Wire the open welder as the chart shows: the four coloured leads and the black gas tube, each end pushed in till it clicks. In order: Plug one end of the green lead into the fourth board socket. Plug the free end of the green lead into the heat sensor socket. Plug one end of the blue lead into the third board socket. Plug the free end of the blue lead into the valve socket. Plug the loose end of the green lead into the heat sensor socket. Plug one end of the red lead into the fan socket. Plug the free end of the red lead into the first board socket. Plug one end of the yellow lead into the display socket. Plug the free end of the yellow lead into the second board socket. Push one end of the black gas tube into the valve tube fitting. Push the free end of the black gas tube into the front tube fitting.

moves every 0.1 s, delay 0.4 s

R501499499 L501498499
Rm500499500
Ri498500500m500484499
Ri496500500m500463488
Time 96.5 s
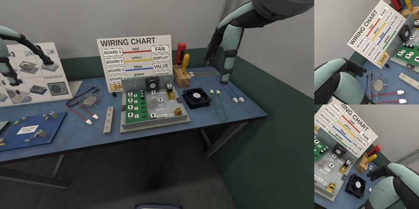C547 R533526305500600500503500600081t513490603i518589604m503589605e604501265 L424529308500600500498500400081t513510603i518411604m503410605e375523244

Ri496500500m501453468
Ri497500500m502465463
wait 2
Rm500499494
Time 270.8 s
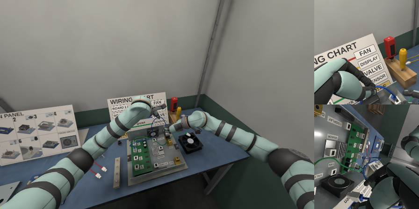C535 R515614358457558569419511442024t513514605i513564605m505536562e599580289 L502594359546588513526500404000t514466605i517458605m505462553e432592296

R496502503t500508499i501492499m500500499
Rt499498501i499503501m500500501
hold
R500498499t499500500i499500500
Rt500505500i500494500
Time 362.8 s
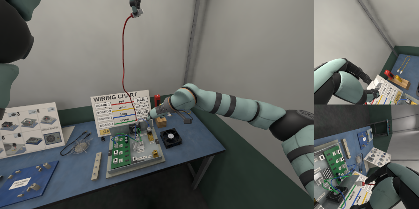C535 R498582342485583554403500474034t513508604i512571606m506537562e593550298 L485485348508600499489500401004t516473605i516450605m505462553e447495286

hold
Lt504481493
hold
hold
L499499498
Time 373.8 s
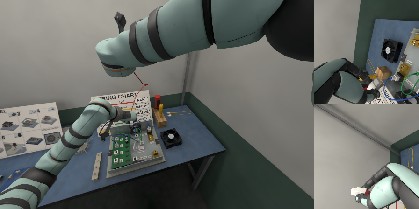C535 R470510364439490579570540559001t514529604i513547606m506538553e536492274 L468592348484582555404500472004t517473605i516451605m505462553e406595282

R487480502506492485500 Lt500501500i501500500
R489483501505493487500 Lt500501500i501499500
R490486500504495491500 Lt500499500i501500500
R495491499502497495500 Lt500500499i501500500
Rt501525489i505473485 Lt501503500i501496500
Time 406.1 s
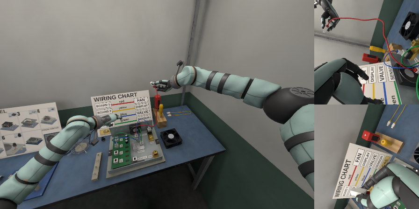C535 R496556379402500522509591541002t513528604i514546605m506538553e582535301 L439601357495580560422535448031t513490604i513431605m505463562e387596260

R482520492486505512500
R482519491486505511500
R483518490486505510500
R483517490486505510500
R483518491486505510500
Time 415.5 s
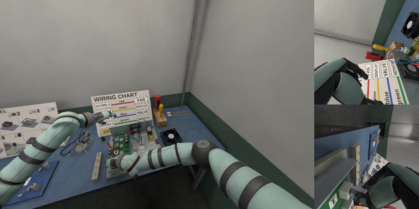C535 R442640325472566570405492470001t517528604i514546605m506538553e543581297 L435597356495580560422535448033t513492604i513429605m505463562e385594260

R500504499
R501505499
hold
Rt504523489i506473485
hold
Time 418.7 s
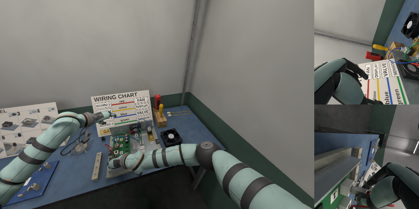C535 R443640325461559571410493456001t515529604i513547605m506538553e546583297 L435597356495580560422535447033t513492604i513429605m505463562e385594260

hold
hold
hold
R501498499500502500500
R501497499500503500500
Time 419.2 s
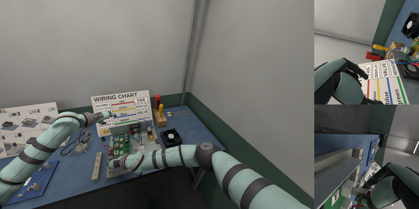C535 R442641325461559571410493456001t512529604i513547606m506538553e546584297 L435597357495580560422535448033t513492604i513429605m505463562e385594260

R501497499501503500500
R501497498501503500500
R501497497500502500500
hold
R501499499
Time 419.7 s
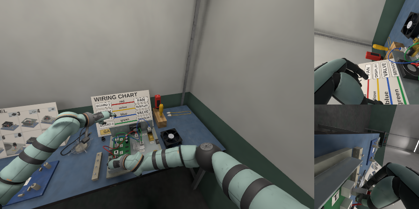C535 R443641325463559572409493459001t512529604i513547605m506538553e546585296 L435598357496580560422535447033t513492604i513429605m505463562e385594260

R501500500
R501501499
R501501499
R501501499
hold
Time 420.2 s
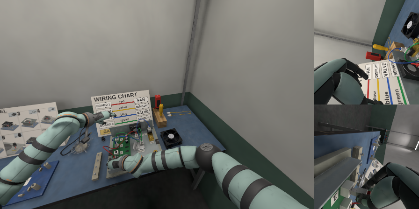C535 R443640325465559573408494461001t512529604i513547605m506538553e546585296 L435597356495580560422535447033t513492604i513429605m505463562e385594260

hold
hold
R502498500
R501496501t506524489
hold
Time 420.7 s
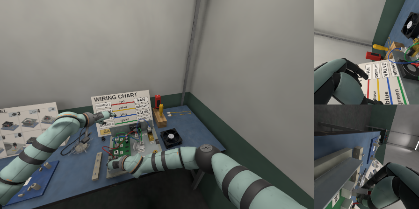C535 R443641325465558573408494461001t511529604i513547606m506538553e546586296 L435597357495580560422535448033t513492604i513429605m505463562e385594260

R500496499
hold
hold
hold
R501498499499501501500 L497505488499503498500
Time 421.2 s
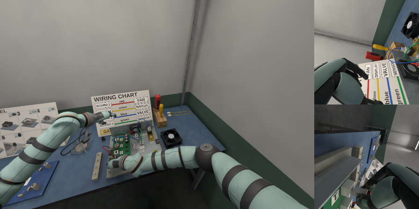C535 R443640325465559573408494461001t512529604i513547605m506538553e546585296 L435597356496580560422535447033t513492604i513429605m505463562e385594260

R501498499498502501500 L493512476498507496500
R500498498497503501500 L490519467499510495500
R500497498496503502500 L489524461501510493500e492508456
R500497499495504502500 L488526457502508492500e499516449
R501498500495504502500 L488526456504506492500
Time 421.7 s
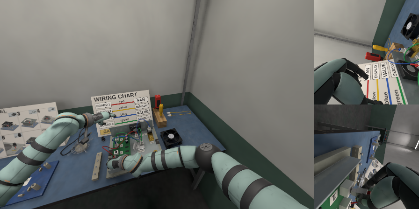C535 R442640325465559573408492462001t512529604i513547605m506538553e546585296 L434600353499581559421536450033t513492604i513429605m505463562e382594254

R502498500495503502500 L488527457507503493500
R502498500496503502500 L488527459508501494500
R501498500497503502500 L489523465507499496500
R500498499497503501500 L492518473506497497500
L496509485
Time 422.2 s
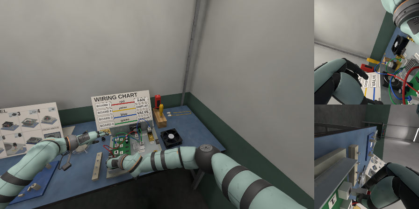C535 R442640325468564569406487469001t512529604i513547605m506538553e546586296 L428613331519577562421549464033t513492604i513429605m505463562e384602225

R501498500 L499502495
hold
hold
R502500499500501500500
R503500498500502500500 L501498499501500500500
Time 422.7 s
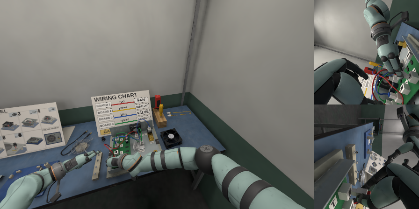C535 R442640325470567567405483474001t512529604i513547605m506538553e546586296 L424623318522569570425557467033t513492604i513429605m505463562e393609210

R502499498
hold
R501499499
Rt506524489
R501499499
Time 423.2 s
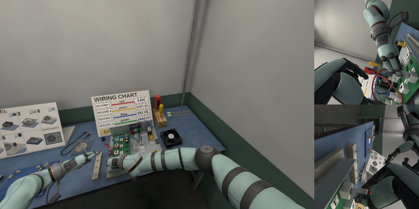C535 R443640325471568568404483475001t512529604i513547605m506538553e546587295 L424623318522568570425557467033t513492604i513429605m505463562e393610209

R501500499
R501501498500499501500
R501501498
R501502499500500500500
R500503499 L501499499
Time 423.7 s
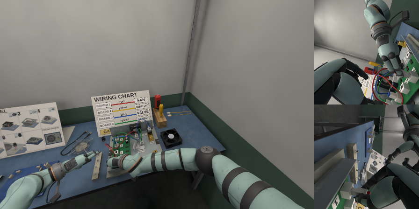C535 R443641325471568568404484475002t514528604i514546605m506538553e546587295 L424623318522568570425557467033t513492604i513429605m505463562e393610210

R500504499
R501502500
hold
hold
R501503500
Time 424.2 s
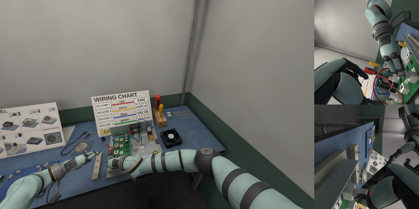C535 R443642325470567568405483475001t512528604i514546605m506538553e546589295 L424623318522568570425557467033t513492604i513429605m505463562e393610210

R500505500
R500506501
R501506501
R501506500
R501507500
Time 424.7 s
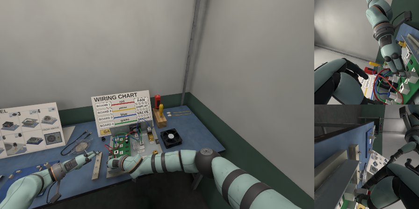C535 R442643325470567568405483475001t512529604i514546605m506538553e545589294 L424623318522568570425557467033t513492604i513429605m505463562e393610210

Rt505525489i506474486
hold
R501502501
R501499500
R501499500
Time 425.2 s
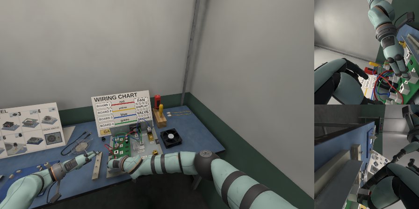C535 R442644326470567568405483475000t509529603i513547605m506538553e545591294 L423623319522568570425557468033t513492604i513429605m505463562e393610210

R501499500
hold
hold
R501498500
R501497500
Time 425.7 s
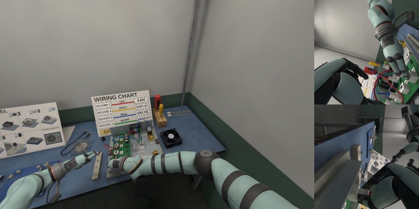C535 R443644325470567568405483475001t510529603i513547606m506538553e546590294 L424623318522568570425557467033t513492604i513429605m505463562e393610210

R501497500
R501496500t504524490
hold
hold
hold
R501498500
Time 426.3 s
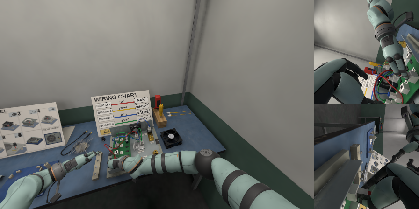C535 R443643325470568567405483475001t511529604i513547605m506538553e546590294 L424623318522568570425557467033t513492604i513429605m505463562e393610209

R501499500
R501500499
R501501500t502519492i504480490
Rt501507498i501493497
R500501500t501499500i500501500
Rt501498500i500501500
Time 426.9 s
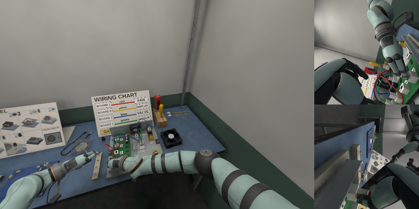C535 R443644325470567568405483475001t510529604i513547605m506538553e546590294 L424623318522568570425557467033t513492604i513429605m505463562e393610210

Rt501498500i500501500
Rt501498500i500502500
Rt501497500
Ri499502499
Rt502496500i500504499
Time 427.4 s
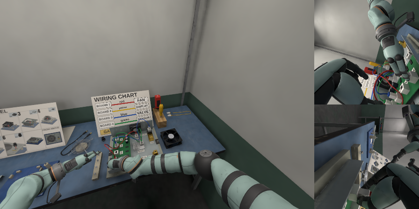C535 R442644325470567568405483475005t509526604i513549606m506538553e545590293 L424623318522568570425557467033t513492604i513429605m505463562e393610210

R501498499t503490501i500510500m500501503
R501497498t504493501i500506501m500499505
R503495495t503491501i500508501m500498507
R505493492t501498500i500503500m499499506
R508489486t500495500i500507500m499500504
R510485481t499501500i499502500e513494506
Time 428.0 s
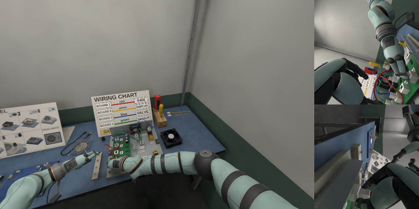C535 R443644325470567568405483475016t512519604i513556605m506538554e545590293 L424623318522568570425557467033t513492604i513429605m505463562e393610209

R511483478t499496500i499506500m500500501
R510483478t500499500i500502500m500500501
R509486481t500494500i500507500
R507489484
R503493490
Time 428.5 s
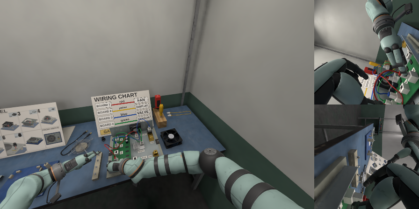C535 R446639318470567568405483475024t513514605i513563606m505537561e552588296 L424623318522568570425557467033t513492604i513429605m505463562e393610209

hold
hold
hold
L509492503500503503500
L518484508500507506500
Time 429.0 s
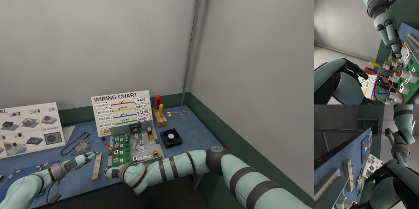C535 R449634311470567568405483475033t513508605i512571606m505537562e555588296 L424623318522568570425557467033t513492604i513429605m505463562e393610210

L526477513500511509500
L531472516500513511500
L533471517500514511500
L534471516500514511500
L533472515500514511500
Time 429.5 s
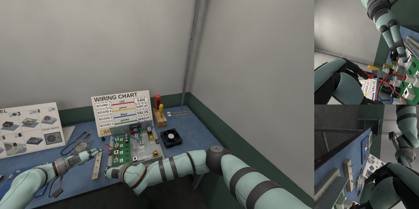C535 R449634311470567568405483475033t513508605i512571606m505537562e555588296 L431617322523570568417551475033t513492604i513429605m505463562e387606218

L533472515500514511500e498480554
L534472516500514511500
L535473516500514511500
L535473515500514511500
L535473515500514511500
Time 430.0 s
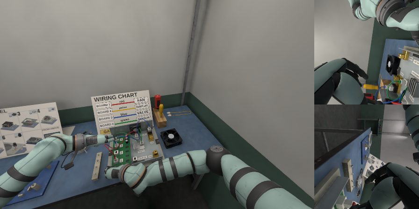C535 R449634310470567568405483475033t513508605i512571606m505537562e555588296 L448603331524576561405531498033t513492604i513429605m505463562e380594246

L534473516501514511500
L533473516501513510500
L529476512500511509500
L522481508500509507500
L512489504500505504500
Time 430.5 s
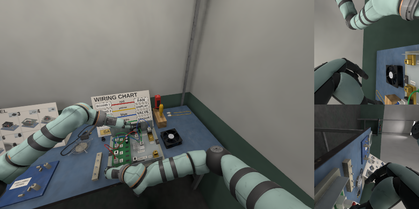C535 R449634310470567568405483475033t513508605i512571606m505537562e555588296 L467590341522580555403510524033t513492604i513429605m505463562e388580276

hold
hold
hold
hold
L502498499
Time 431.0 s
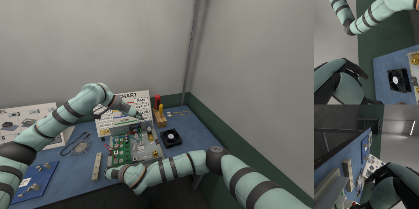C535 R449634310470567568405483475033t513508605i512571606m505537562e554588296 L476582345520583552407500537033t513492604i513429605m505463562e396572289

B500499503
B502497512
B505494524
B508490536
B511487547
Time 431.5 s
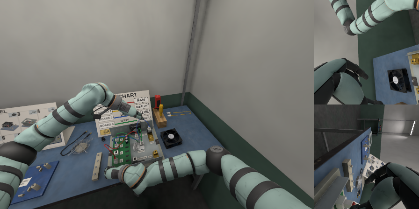C535 R449634310470567568405483475033t513508605i512571606m505537562e555588296 L476582345521583552407500537033t513492604i513429605m505463562e397572289

B513485557
B515484564
B516482570
B517481573
B517481574
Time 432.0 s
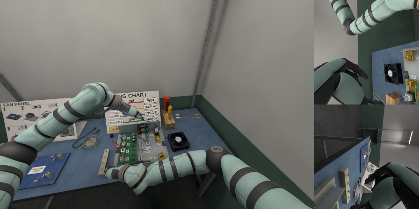C535 R449634311470567568405483475033t513508605i512571606m505537562e555588296 L476582345521583552407500537033t513492604i513429605m505463562e397572289

B517481574
B516482570
B515484564
B513485557
B511487548
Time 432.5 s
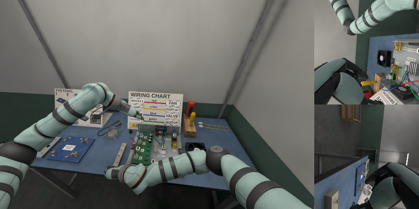C535 R449634310470567568405483475033t513508605i512571606m505537562e555588296 L476582345521583552407500537033t513492604i513429605m505463562e397572289

B508490538
B506494526
B503497513
hold
hold
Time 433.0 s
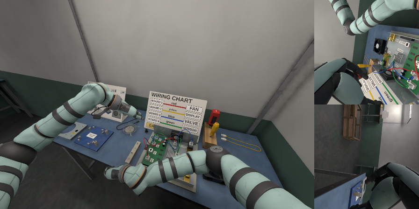C535 R449634310470567568405483475033t513508605i512571606m505537562e554588295 L476582345521583552407500537033t513492604i513429605m505463562e396572288

hold
hold
R502499500
hold
hold
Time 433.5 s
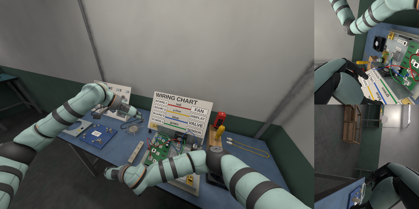C535 R449634310470567568405483475033t513508605i512571606m505537562e555588296 L476582345521583552407500537033t513492604i513429605m505463562e397572289

hold
B501501500
B506509497
B514520493
B520527491
B519526492
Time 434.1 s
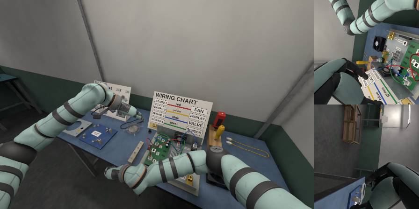C535 R449634310470567568405483475033t513508605i512571606m505537562e555588296 L476582345521583552407500537033t513492604i513429605m505463562e397572289

B511516496
hold
hold
hold
hold
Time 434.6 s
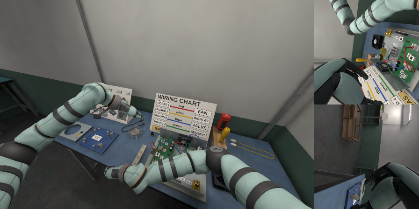C535 R450635310471568567405484475033t513508605i512571606m505537562e556588294 L476583345521583551407501537033t513492604i513429605m505463562e398572287

hold
hold
hold
hold
hold
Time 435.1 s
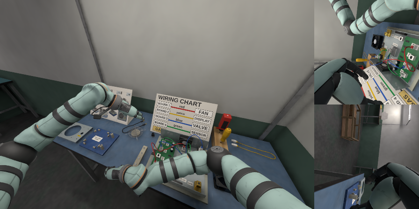C535 R448634311470567568405483475033t513508605i512571606m505537562e553589297 L475582346520583552407499537033t513492604i513429605m505463562e395572290

R503497500
R508493510499504501500
R515488521497508503500
R521483530496510504500
R526479535496513505500
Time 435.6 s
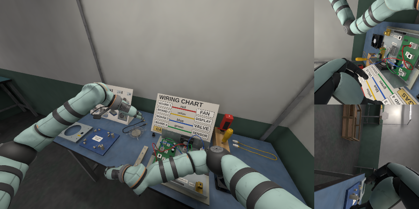C535 R449634310470567568405483475033t513508605i512571606m505537562e555588296 L476582345520583552407500537033t513492604i513429605m505463562e397572289

R529477536496514505500
R531477535496513505500e523489504
R532477536497513506500e523488503
R533476536498512506500
R534476533498512505500
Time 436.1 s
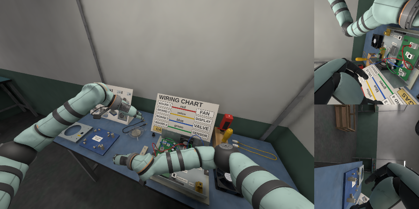C535 R460626325478570568403476494033t513508605i512571606m505537562e566586297 L476582345521583552407500537033t513492604i513429605m505463562e397572288

R535476531498512505500
R537474529498511505500
R538472527499510505500
R539472526500510506500
R539472524500510506500
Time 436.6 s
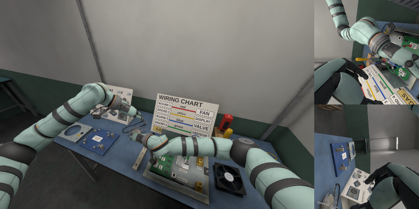C535 R478614345487573567408466518033t513508605i512571606m505537562e579579298 L476582345521583552407500537033t513492604i513429605m505463562e397572288

R540471522500510505500e523483495
R541471521500509505500e523481494
R541470519500509505500e522483493
R541470517501509505500e521485492
R541469515501508506500
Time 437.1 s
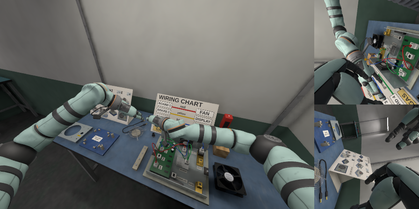C535 R499599360492573568417458536033t513508605i512571606m505537562e592571296 L476582345521583552407500537033t513492604i513429605m505463562e396572288

R542467513501508506500
R543468509501508505500
R543469506502508505500
R542468505502508506500
R542467504501508506500
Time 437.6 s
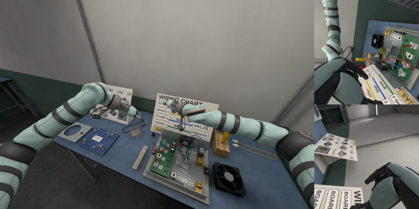C535 R522583371495572569429449549033t513508605i512571606m505537562e605562290 L476582345521583552407500537033t513492604i513429605m505463562e396572288

R543467502501508506500
R543469500501507506500e517481481
R544471499500507507500e516480480
R546472498499508508500
R548476498499508508500
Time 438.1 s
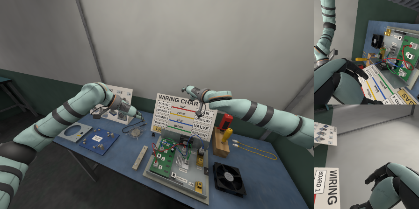C535 R546565375498571571443441557033t513508605i512571606m505537562e617553281 L476582345521583552407500537033t513492604i513429605m505463562e396572288

R549481497498508509500
R550490496495509511500
R551498496494509512500
R549508497493509512500
R547517499491509512500
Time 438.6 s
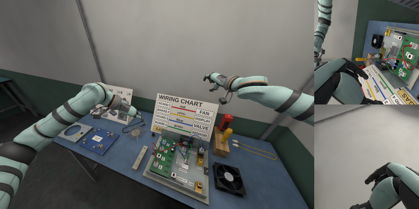C535 R571551375497571570461435565033t513508605i512571606m505537562e625543268 L476582345521583552407500537033t513492604i513429605m505463562e396572289

R543525499490508512500
R539531498490508512500
R535536497489508511500
R532539495489508510500
R529542492490508510500e500507500
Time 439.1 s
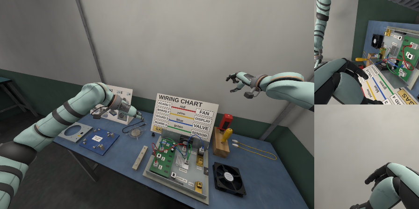C535 R599556374491579560488439578033t513508605i512571606m505537562e629541259 L476582345520583552407500537033t513492604i513429605m505463562e396572289

R525543490490508509500e501507500
R522544486490508508500
R521544483490507508500
R520543483490507508500
R519543484490508507500
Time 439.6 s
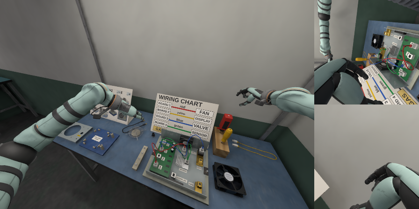C535 R617579371481587545512456589033t513508605i512571606m505537562e631544257 L476582345520583552407500537033t513492604i513429605m505463562e396572289

R519545483490508507500
R519545483491507508500
R519545483491507507500
R519544484491507507500
R515541487492506506500
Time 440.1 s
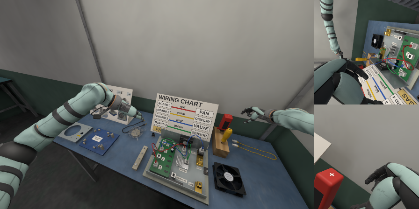C535 R629605363472591531531477592033t513508605i512571606m505537562e632552256 L476582345520583552407500537033t513492604i513429605m505463562e396572289

R511538490494505504500
R506535493497503502500
R502532496
R500527498
R500520499
